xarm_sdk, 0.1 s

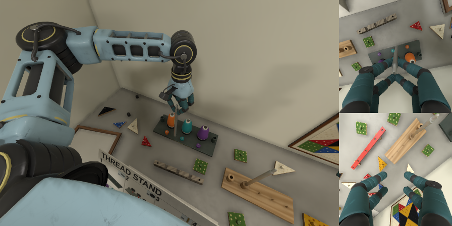R 402 -336 279, 0 0 -100, 70 71 0, 34, tips 19 -25 131, 19 25 131, -19 25 131, -19 -25 131. L 436 161 257, 0 -3 -100, 24 97 -3, 5, tips 19 10 130, 19 -11 131, -19 -5 130, -19 5 130. Base. Head 28 50. Camera 121 35 631, 56 30 -77, 47 -88 0
right.set_servo_cartesian([402.1, -335.6, 279.1, 179.9, 0.0, 135.3])
right.set_gripper_position(256)
right.move_thumb(18.7, -24.6, 131.3)
right.move_index(18.6, 25.2, 131.0)
right.move_middle(-18.6, 25.1, 131.0)
right.move_ring(-18.6, -25.3, 130.9)
left.set_servo_cartesian([436.3, 161.2, 257.1, -178.5, 0.4, 165.9])
left.set_gripper_position(36)
left.move_thumb(18.5, 9.7, 130.4)
left.move_index(18.6, -11.2, 131.4)
left.move_middle(-18.6, -4.7, 129.8)
left.move_ring(-18.6, 4.9, 129.7)
base.move(0.0, 0.0, 0.0)
head.move(28.2, 50.2)

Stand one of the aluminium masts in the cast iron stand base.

right.set_servo_cartesian([400.3, -309.3, 277.5, 179.9, -0.1, 144.3])
right.set_gripper_position(252)
right.move_thumb(18.7, -24.7, 131.3)
right.move_index(18.6, 24.7, 131.0)
right.move_middle(-18.6, 24.6, 131.0)
right.move_ring(-18.6, -24.7, 130.9)
left.set_servo_cartesian([442.0, 205.2, 254.7, -178.8, 0.2, 165.9])
left.set_gripper_position(0)
left.move_thumb(18.5, -13.4, 117.4)
left.move_index(18.6, 26.7, 104.5)
left.move_middle(-18.6, 26.3, 106.8)
left.move_ring(-18.6, -25.7, 107.0)
base.move(-0.1, -0.1, 0.0)
head.move(28.0, 50.2)
